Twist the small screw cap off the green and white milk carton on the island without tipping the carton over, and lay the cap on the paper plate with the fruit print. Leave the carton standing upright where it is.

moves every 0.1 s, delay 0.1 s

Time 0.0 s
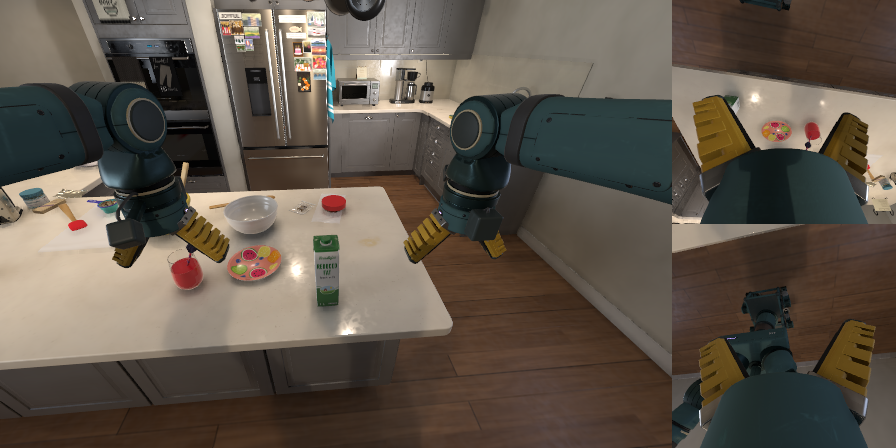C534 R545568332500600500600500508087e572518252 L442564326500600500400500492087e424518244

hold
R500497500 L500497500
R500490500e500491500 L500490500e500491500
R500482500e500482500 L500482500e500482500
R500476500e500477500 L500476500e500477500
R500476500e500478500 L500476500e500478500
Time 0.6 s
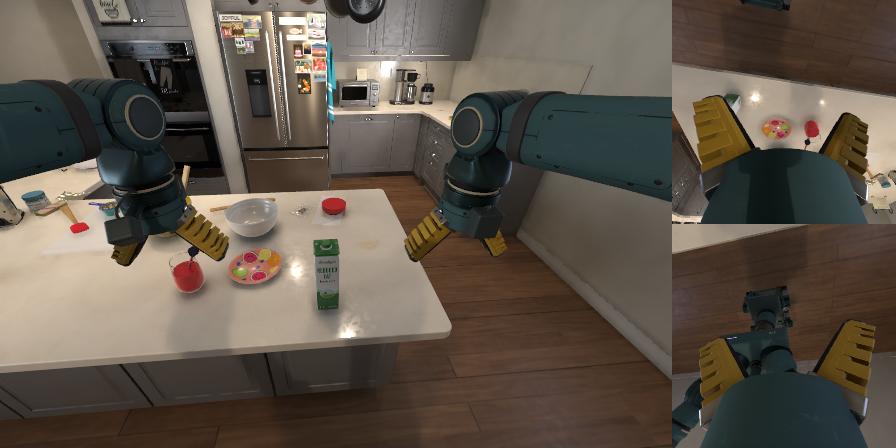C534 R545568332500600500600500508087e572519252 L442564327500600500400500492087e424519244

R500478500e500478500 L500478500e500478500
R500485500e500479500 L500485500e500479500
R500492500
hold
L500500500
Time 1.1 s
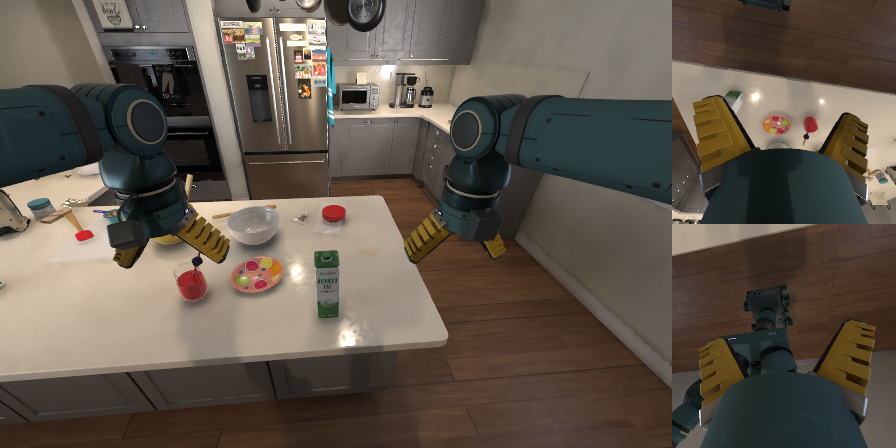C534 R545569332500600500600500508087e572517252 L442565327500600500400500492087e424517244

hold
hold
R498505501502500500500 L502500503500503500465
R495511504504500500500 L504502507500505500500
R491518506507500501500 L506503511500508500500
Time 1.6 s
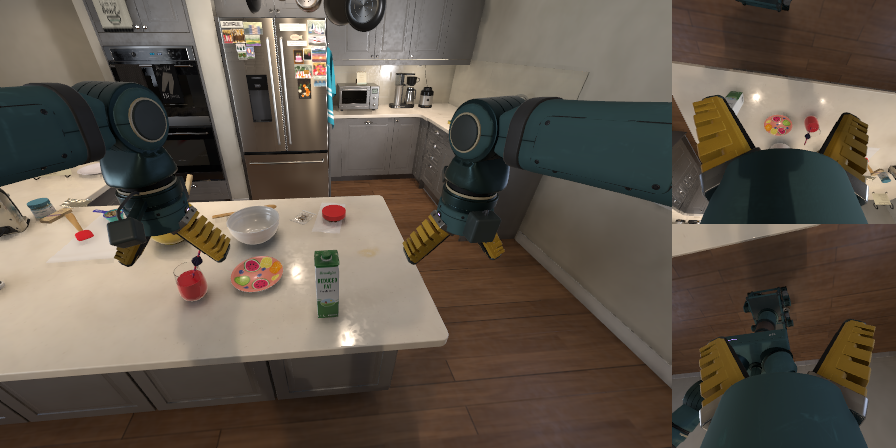C534 R544570333500600502600500508087e572518252 L442564327500600500400500495087e424518244

R489522507510500501500 L508504514500512500500
R487527509512500501500 L510506518500515500500
R485531512514500501500 L512507522500517500500
R485533515515500501500 L514509524500518500500
R485532516516500502500 L514510524501518500500
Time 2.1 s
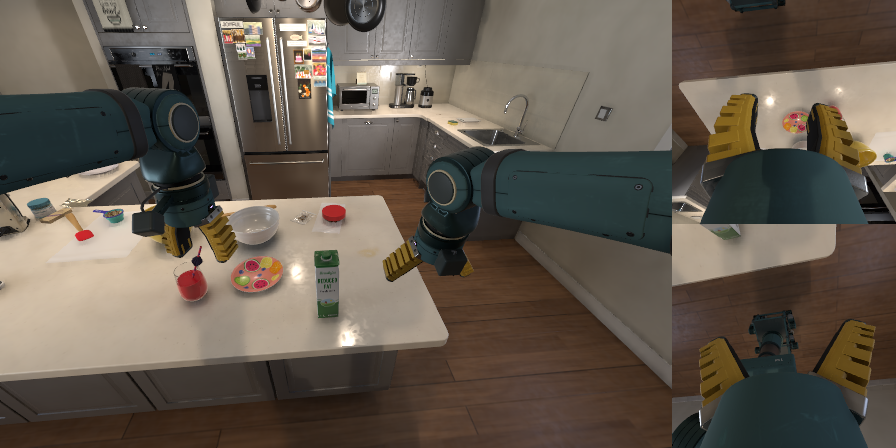C534 R538584338499598522600499508087e572517252 L447567337500600500402500520053e426518253

R484533516516500502500 L514509524501518500500
R482533516516500501500 L514508524500519500500
R481532516516500501500 L513509524500519500500
R482530516515500502500 L512511524500518500500
R483527513514500502500 L511509520501516500500
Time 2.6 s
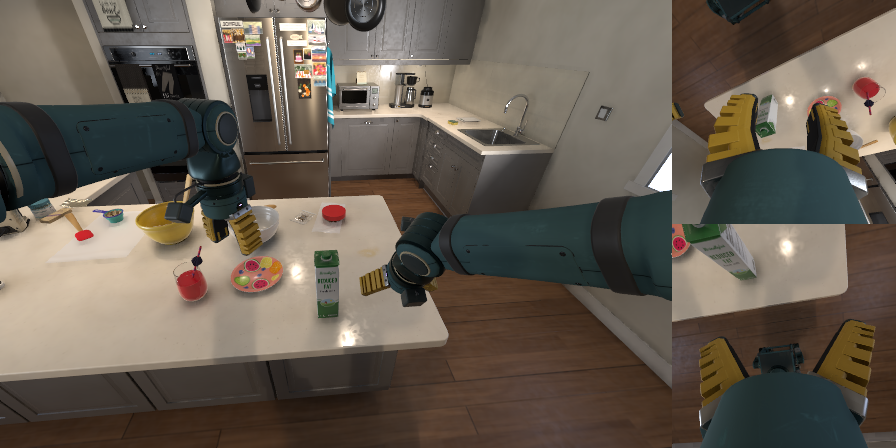C534 R529601346497587548600499507087e570518258 L455572349500600500415500552053e430521267

R485523511513500501500 L510507517501515500500
R485521511512500501500 L509506516500514500500
R485521512512500501500 L509508516500514500500
R485523513512500501500 L510510516500514500500
R485524514514500501500 L511511518500516500500
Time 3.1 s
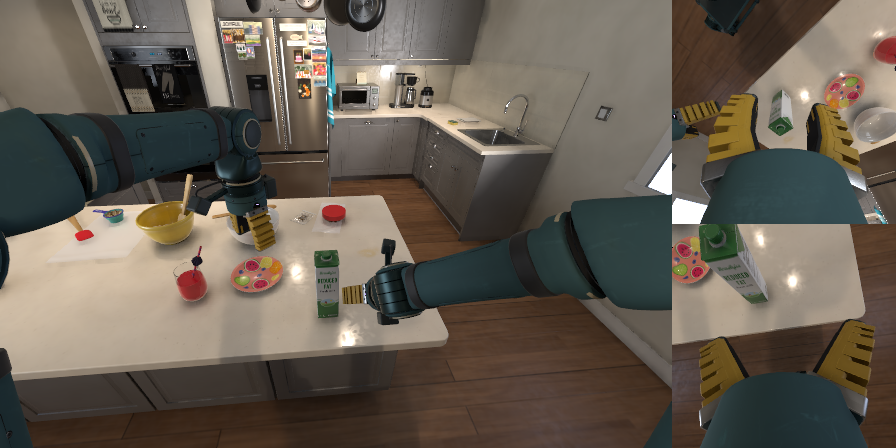C534 R521613353496575566600499507087e565520272 L460577359500600500432500573053e434524277

R484525514515500502500 L513511520500517500500
R482525514516499502500 L514513522500518500500
R482525514516500502500 L514514522501518500500
R482524514516500502500 L513513521501519500500
R484522514516500501500 L513511520500518500500
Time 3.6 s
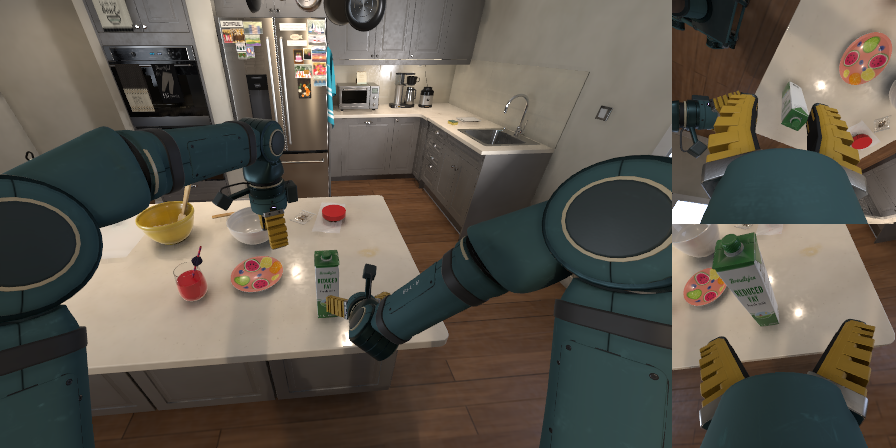C534 R512627360494554584600500508087e558529294 L467583369500600500459500591053e438530289

R484521515515500501500 L513511519500518500500
R483522515515500501500 L513513518500518500500
R481522515515500501500 L513514519500518500500
R481523515516500501500e472541533 L514514520501518500500
R482522516516500502500e467539527 L514514521501518500500
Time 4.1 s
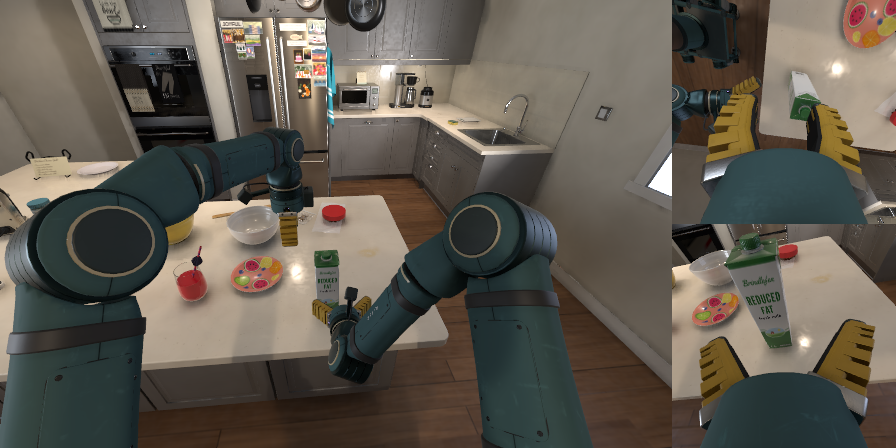C534 R502638369493529596600500508087e548548316 L474590380500600500492500600053e443539300

R482520515515500502500e455532517 L513513520500518500500
R483516512513500501500e452525509 L512512517500517500500
R486512509512500500500e458520504 L511511514500514500500
R491509507509500500500e473517503 L509508510501510500500
R494508506506500501500e482514502 L508507507500507500500
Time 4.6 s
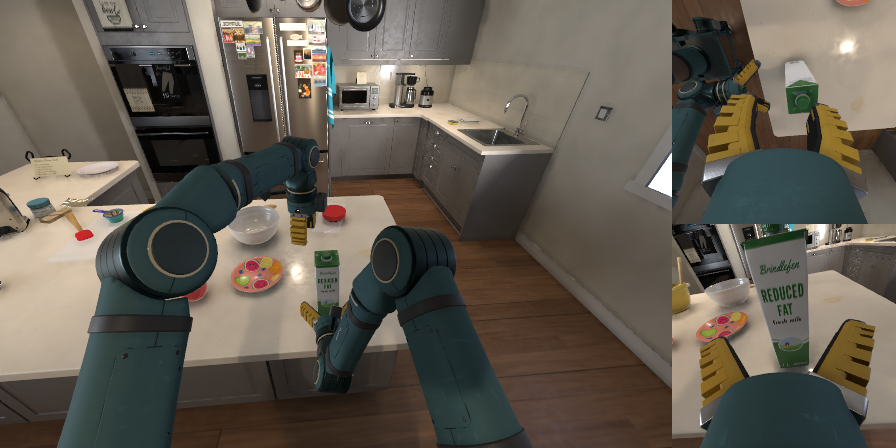C534 R494647375492504600600500508087e527564325 L481597389500600500522500598053e450549310

R497504504503500501500 L504503504500504500500
L501501502
hold
hold
R500501502 L502501501500503500500
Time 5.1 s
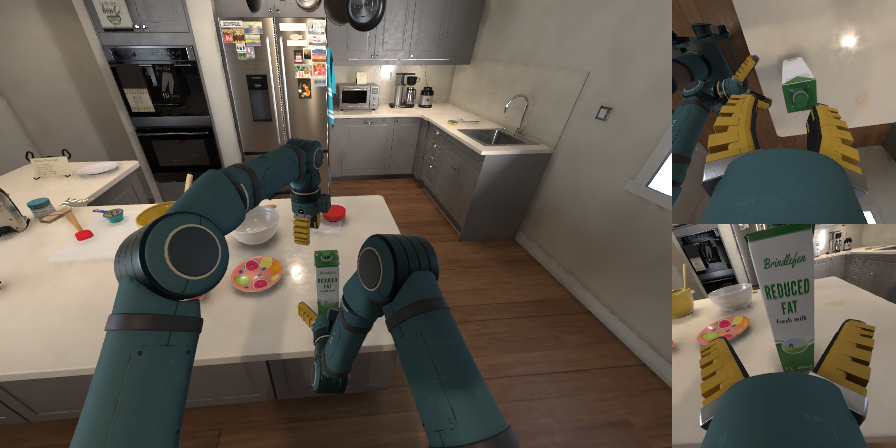C534 R492648377492500600600500508087e522568325 L482597391500600500527500596053e452552312

R501501504 L503502503500506500500
R501501505 L504503504500509500500
R502500506e496499499 L505503504500511500500
R502500507e495499498 L507505504500515500500
R502500508e497500499 L509507505500518500500
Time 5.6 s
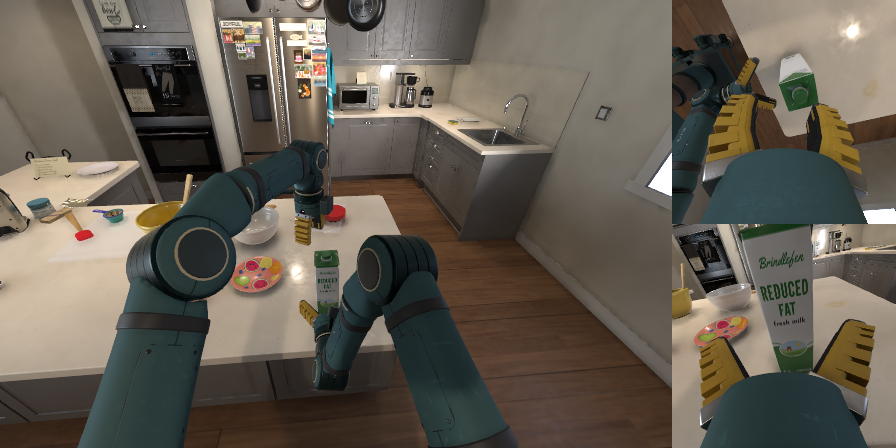C534 R493649379492500600600500508087e521568325 L484599392500600500541500591053e453554313

R502501508e498500499 L509507505500518500500
R502500508e497500499 L508506505500519500500
R501500509e497501500 L507507505500519500500
R500500510e497501500 L506507505500519500500
R500501510e498502500 L505508505500519500500
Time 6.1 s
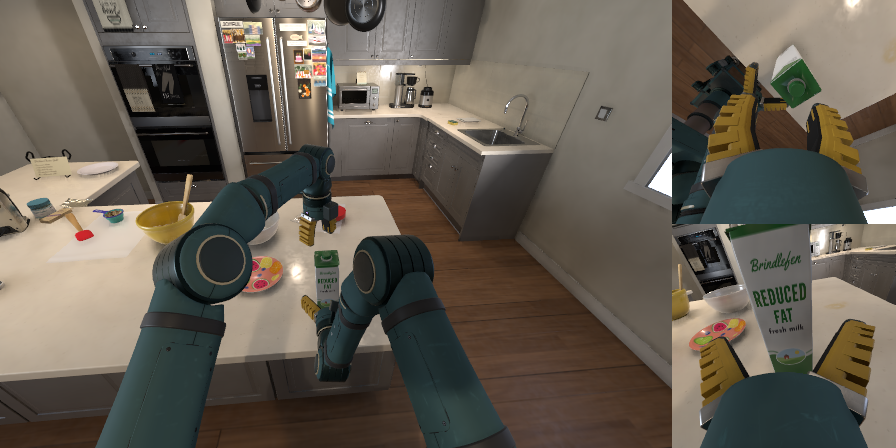C534 R494649384492500600600500508087e520568325 L489603395500600500570500572053e457560317

R499500509e499502500 L505508504500519499500
R499499510e498501500 L506508504500518500500
R500499510e496501499 L505508504500518500500
R501499511e497501499 L505509503500519500500
R500499511e499501500 L503509503500519500500
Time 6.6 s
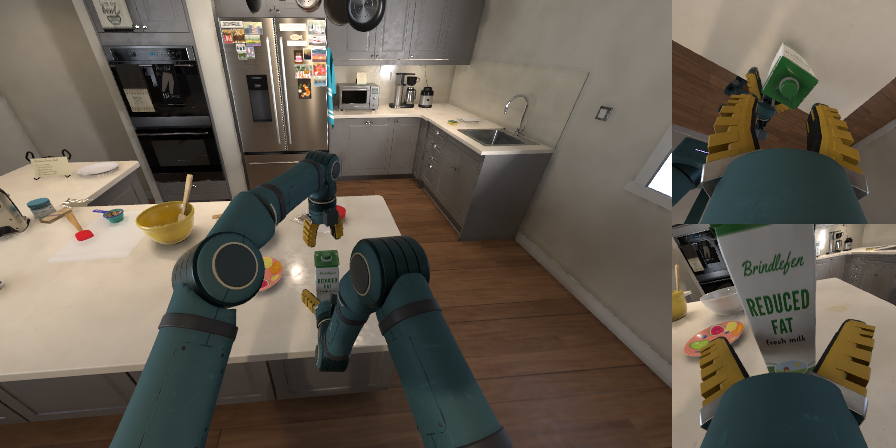C534 R494649389492500600600500508087e518569325 L492607397500600500590500543053e459564319

R499499511e499501500 L503509502500519500500
R500500510e498502500 L503509501500518500500
R500501508 L502508501500516500500
R500501507 L502507501501514500500
R500501505 L501506501501511500500
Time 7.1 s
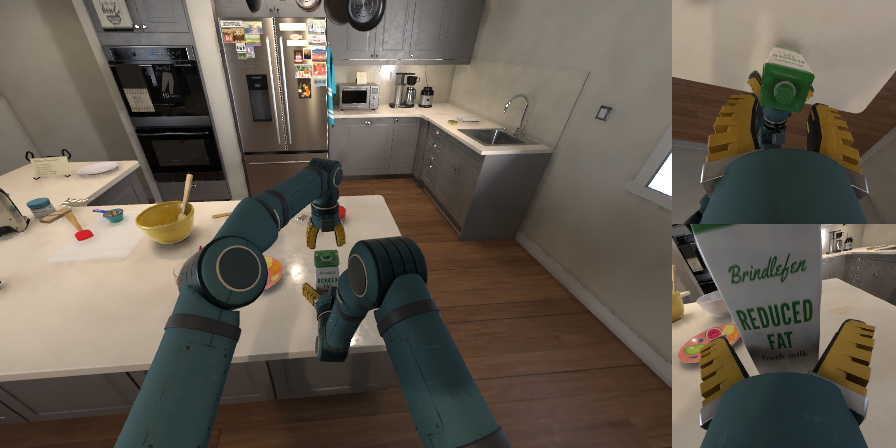C534 R494649394492500600600500508087e518569325 L493611398500600500599500512053e460567320

R500499504 L500504500500507500500
hold
L500500499500501500500
hold
L500500500
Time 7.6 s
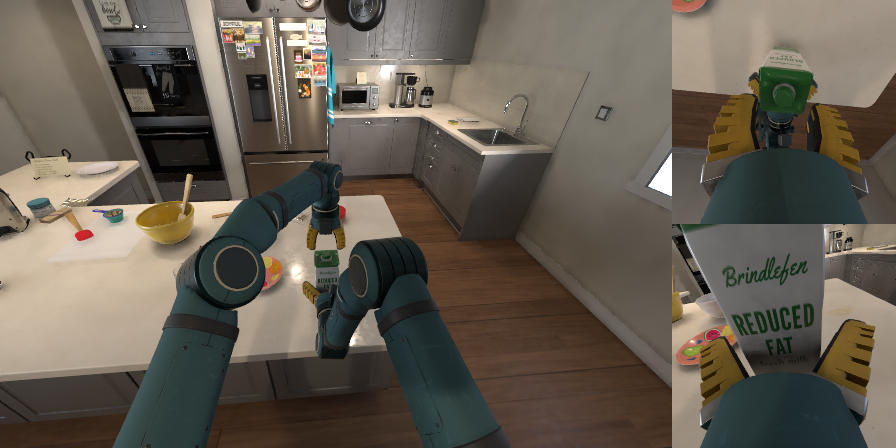C534 R494649396492500600600500508087e518570325 L493613398500600500600500503053e459567320

R500500500500500500460
R500501500500500500460
R500500500500500500460
R500500500
R500500500500500500466
hold
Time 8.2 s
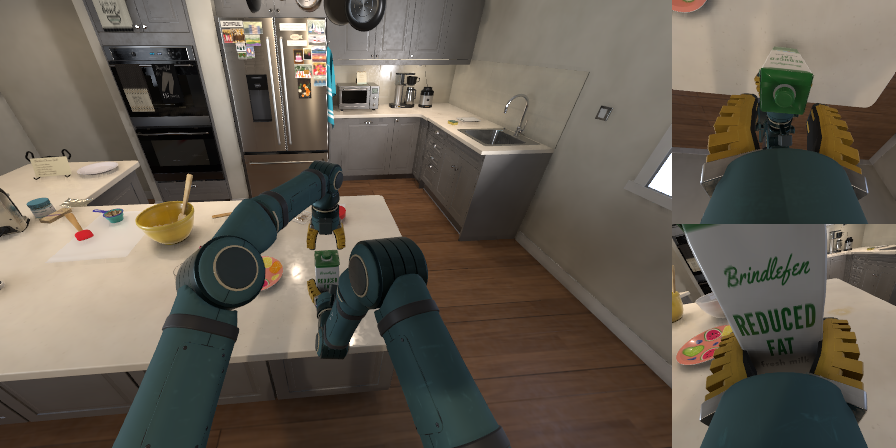C534 R494649396492500600600500508064e518570325 L493613398500600500600500503053e459567320

hold
hold
L500502500500501500489
L500505501500503500500
L500509501500504500500
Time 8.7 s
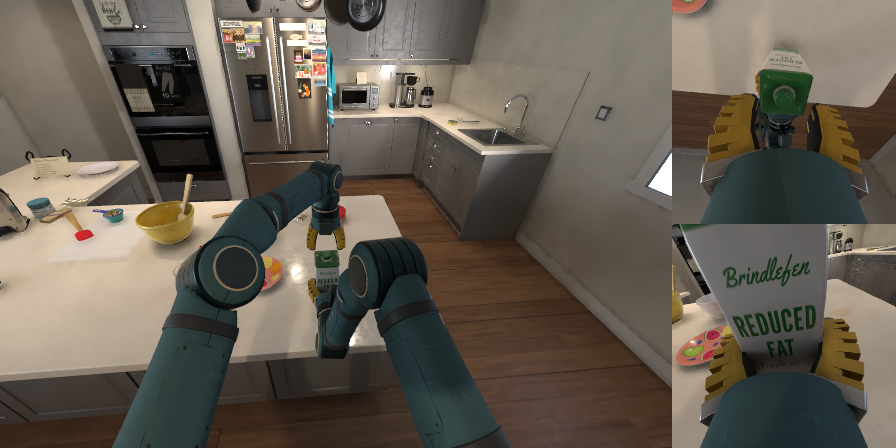C534 R493649396492500600600500508063e518570325 L493613398500600500600500502053e459567320

L500511500500505500500
L500512499500505500500
L500512498500505500500
L500510499500504500500
L500507499500503500500
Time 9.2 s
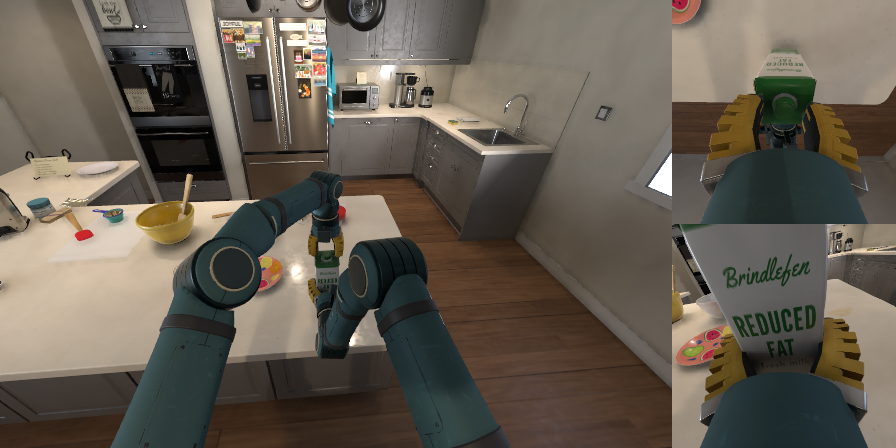C534 R493649396492500600600500508063e518570325 L493619397500600500600500493044e457569321

L500504500500502500500
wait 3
L501500500500500500460
L501500500500500500460
L501500500500500500460
hold
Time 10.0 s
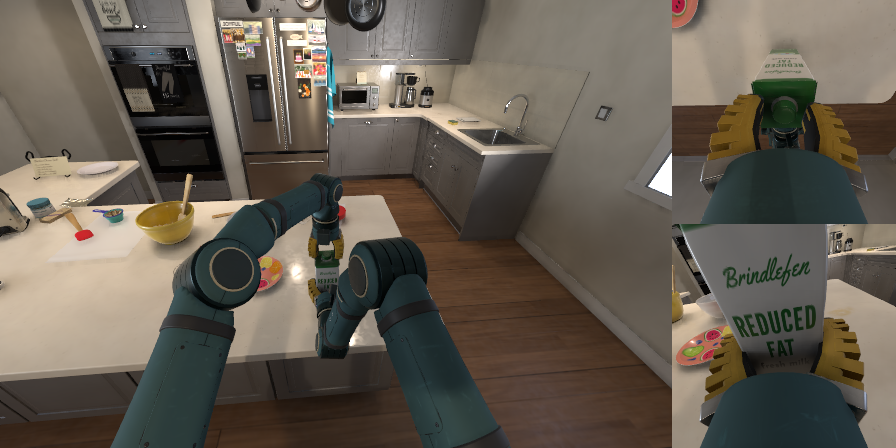C534 R493649396492500600600500508063e518570325 L493621398500600500600500490044e457569321

hold
L500500499500500500468
hold
L500501500
hold
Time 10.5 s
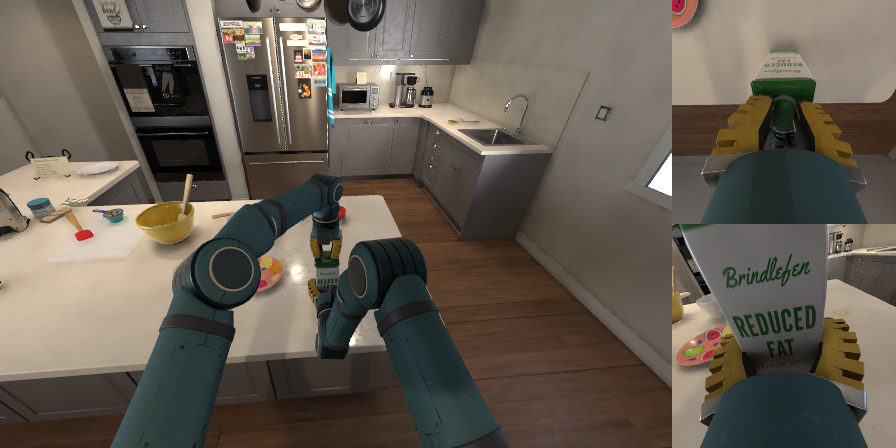C534 R493649396492499600600500508063e518570325 L493620397500600500600500490021e457569321

hold
hold
hold
hold
hold
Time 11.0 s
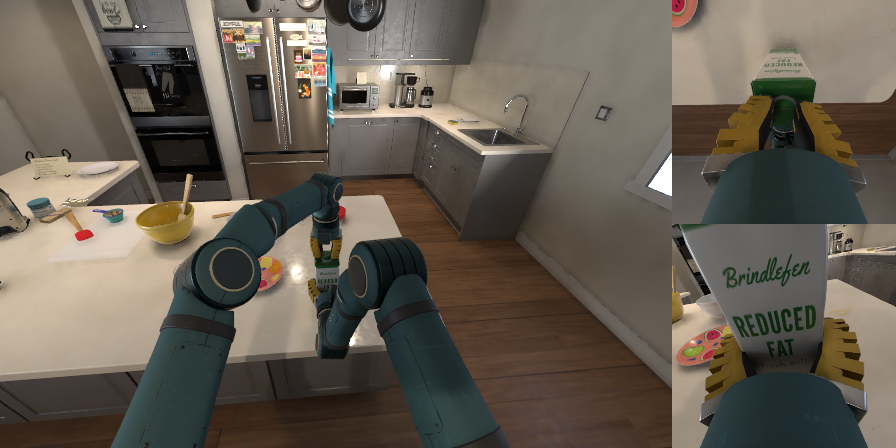C534 R493649396492500600600500508063e518570325 L493620397500600500600500490021e457569321

L500502500500497500500
L500502501500494500500
L500502501500491500500
L500502501500487500500
L501502501500484500500
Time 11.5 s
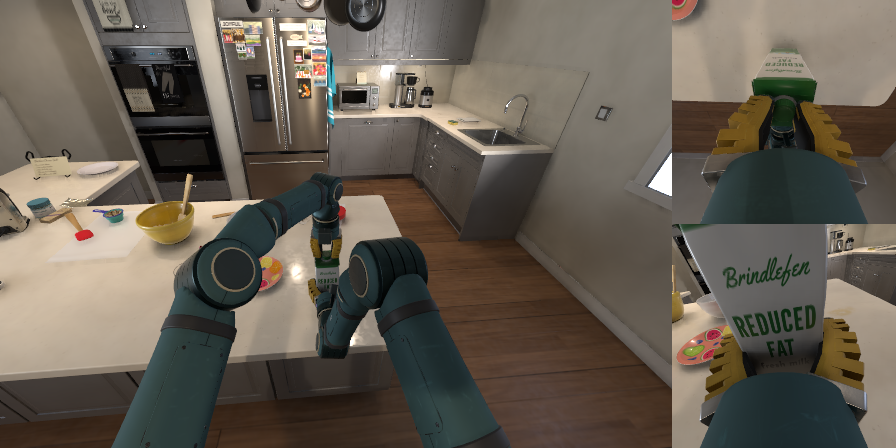C534 R494649396491500600600500509063e518570325 L493620398500600500600500497020e458569321

L501502501500481500500
L501502500500480500500
L501502500501479500500
L501502500501479500500
L501502501500480500500
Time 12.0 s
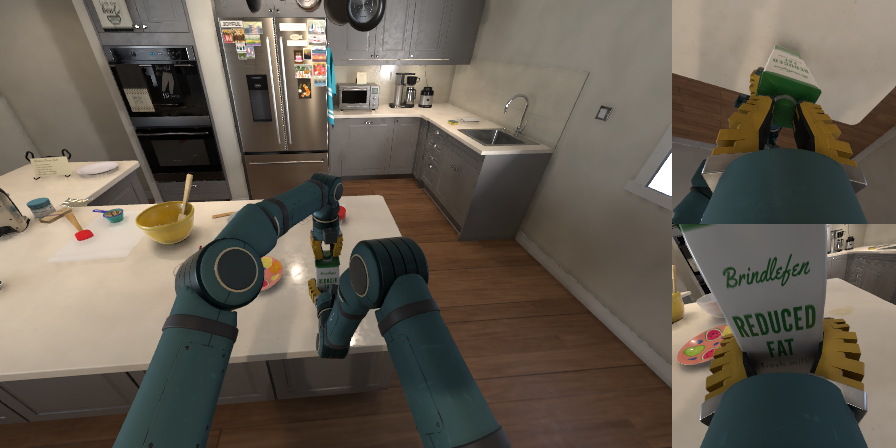C534 R494649396491500600600501509063e518570325 L493620398500600500596500529020e458568321

L500502501500480500500
L500502500500480500500
L500502500500480500500
L500502500500480500500
L500502500500480500500
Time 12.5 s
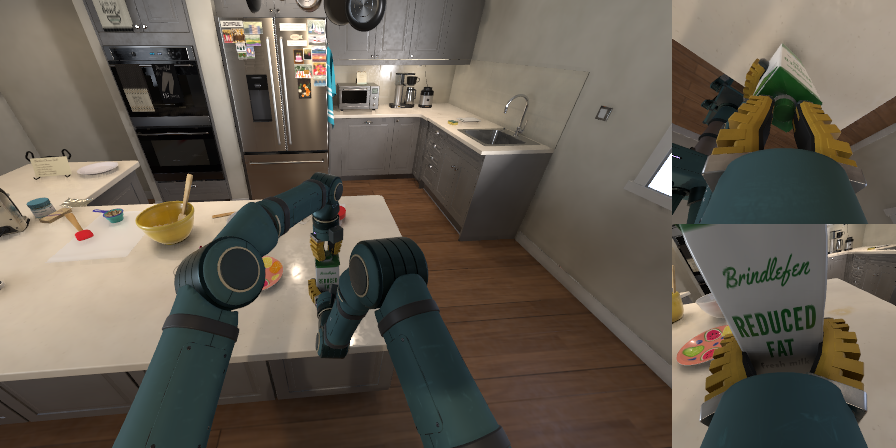C534 R494649396492500600600500508063e518570325 L493620398500600500579500561020e459568321

L500502500500480500500
L500502500500480500500
L501502500500480500500
L501502500500480500500
L501502501500481500500
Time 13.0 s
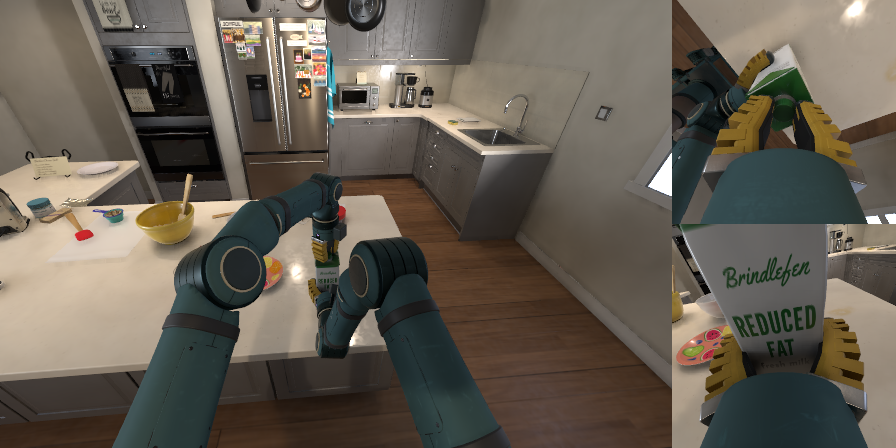C534 R494649396492500600600501508063e518570325 L493620398500600500553499585020e460567320

L500502501500481500500
L500502501500481500500
L500502500500483500500
L501503500500485500500
L501503500500489500500
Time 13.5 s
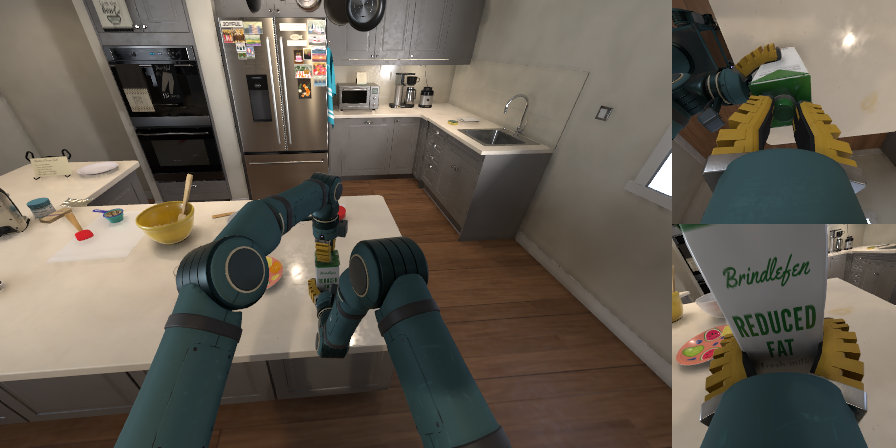C534 R494649396492500600600501508063e518570325 L493620398500600501522499598020e461566320

L501503500500492500500
hold
hold
L501503501499497500500
L501503501499493500500
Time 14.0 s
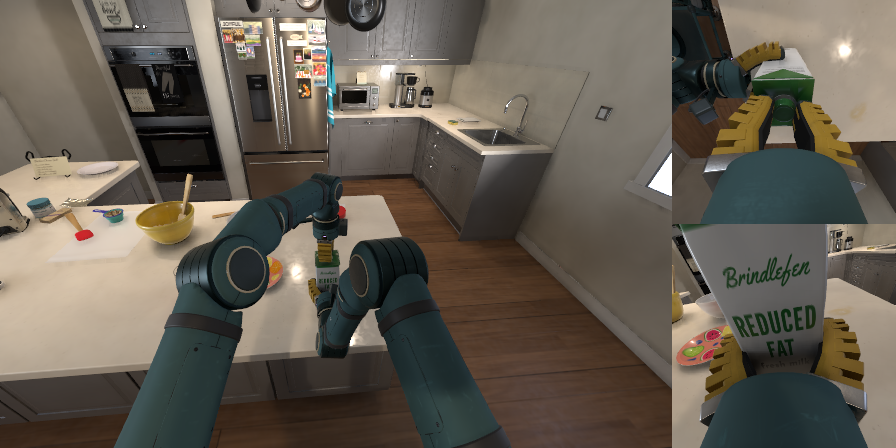C534 R494649396492500600600501508063e518570325 L493620398500600501510499599020e461565319

L501503501500490500500
L500503500500487500500
L500502500500484500500
L501502500500481500500
L501502500500480500500
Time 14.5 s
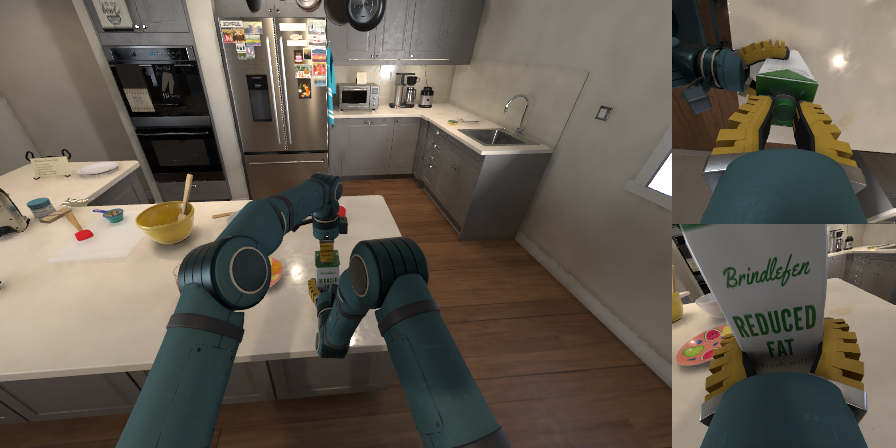C534 R494649396492500600600501508063e518570325 L493620398500600500490500600020e462565319

L501502500500480500500
L500503501500479500500
L500503501500480500500
L500503501499479500500
L500503501499479500500
